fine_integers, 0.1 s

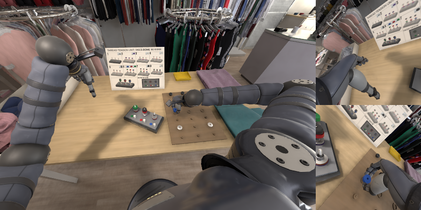R 434 -331 42, 0 0 -100, 97 -24 0, 22, tips 15 28 124, 24 65 125, 6 65 125, -10 40 63, -21 40 57. L 609 47 238, 0 0 -100, -100 0 0, 96, tips 15 12 123, 21 -106 124, 4 -106 125, -13 -107 122, -28 -104 102. Base. Camera 120 -38 544, 59 -32 -74, -47 -88 0
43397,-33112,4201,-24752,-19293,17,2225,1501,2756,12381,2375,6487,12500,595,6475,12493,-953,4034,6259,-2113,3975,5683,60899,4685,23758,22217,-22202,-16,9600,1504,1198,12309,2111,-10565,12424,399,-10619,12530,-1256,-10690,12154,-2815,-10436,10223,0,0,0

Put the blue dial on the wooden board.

43493,-33315,3794,-24781,-19283,4,725,1526,3514,12202,2343,6149,12394,613,6152,12358,-953,4032,6009,-2112,4024,5494,60915,4698,23745,22218,-22202,-13,9600,1504,1196,12309,2112,-10564,12424,399,-10617,12530,-1256,-10692,12153,-2814,-10436,10223,-3,2,-2
